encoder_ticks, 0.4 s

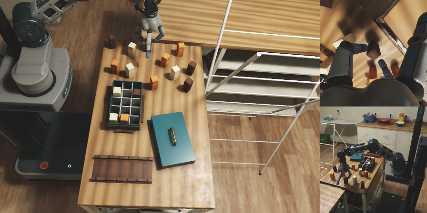R joints -94 77 50 64 0 66 20, 525 319 86, 1 0 -100, 100 -3 1, 48, tips 0 -34 158, 125 0 138, 0 34 157, -124 0 138. Torso joints 594. Base. Camera 492 -594 1011, 9 49 -87, 100 0 10
973,2922,2613,2773,2045,2800,2270,48,0,-34,158,125,0,138,0,34,157,-124,0,138,594,0,0,2048

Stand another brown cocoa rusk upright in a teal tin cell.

971,2924,2621,2780,2045,2785,2270,49,0,-35,158,124,0,138,0,34,157,-124,0,138,594,0,0,2048
